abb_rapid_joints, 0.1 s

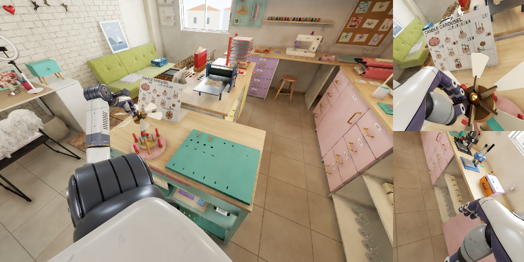R joints 102 40 -82 118 -112 102 -90, 514 -137 423, 0 0 -100, 96 -29 0, 96, tips 15 -12 123, 21 106 124, 4 106 125, -13 107 122, -28 104 102. L joints -17 44 78 89 46 -85 -1, 242 778 269, 20 -6 -98, -60 -80 -7, 0, tips 15 -39 123, 23 -52 125, 6 -53 124, -10 -43 56, -22 -42 51. Torso joints 822. Head 51 42. Camera 103 65 721, 47 58 -67, 77 -63 0
T_ROB_R: MoveAbsJ [101.8,39.9,-82.0,118.3,-112.3,101.7,-89.6], vmax, fine, tool0;
T_ROB_R: g_MoveTo 96.0;
T_ROB_R: Set_thumb [15.0,-11.9,123.1];
T_ROB_R: Set_index [21.1,105.6,124.2];
T_ROB_R: Set_middle [4.0,106.2,125.3];
T_ROB_R: Set_ring [-12.5,106.7,121.6];
T_ROB_R: Set_little [-28.1,104.4,102.2];
T_ROB_L: MoveAbsJ [-16.7,43.6,78.0,89.3,45.7,-85.1,-0.8], vmax, fine, tool0;
T_ROB_L: g_MoveTo 0.0;
T_ROB_L: Set_thumb [15.1,-38.8,123.4];
T_ROB_L: Set_index [22.9,-52.2,125.4];
T_ROB_L: Set_middle [6.2,-52.9,124.4];
T_ROB_L: Set_ring [-10.4,-42.5,55.6];
T_ROB_L: Set_little [-22.1,-41.9,51.0];
Set_torso [822.3];
Set_head [50.8,42.0];

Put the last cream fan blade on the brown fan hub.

T_ROB_L: MoveAbsJ [-16.7,43.2,77.8,89.1,45.7,-84.6,-1.1], vmax, fine, tool0;
T_ROB_L: Set_thumb [17.3,-56.6,116.5];
T_ROB_L: Set_index [20.7,-41.8,121.1];
T_ROB_L: Set_middle [5.5,-45.0,120.3];
T_ROB_L: Set_ring [-10.6,-42.8,55.3];
T_ROB_L: Set_little [-21.6,-41.4,51.3];
